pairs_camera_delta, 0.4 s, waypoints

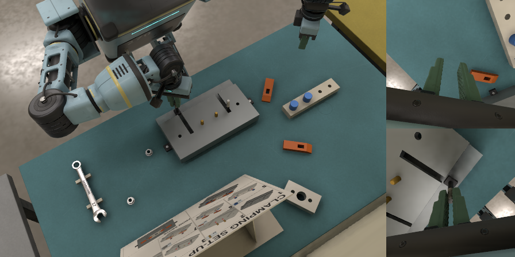R -56 -81 1063, 7 44 90, -98 -16 15, 8. L 348 -276 1077, 7 44 90, -25 88 -41, 24. Base. Camera 1002, -6 -43 -90

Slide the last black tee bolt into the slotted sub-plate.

R: position x=+17 y=+26 z=-13 grip=-3 | L: position x=+0 y=+0 z=+0 rotation rx=+0.1 ry=+0.0 rz=+0.0 | base forward=+0 left=+0 turn_left=+0.0
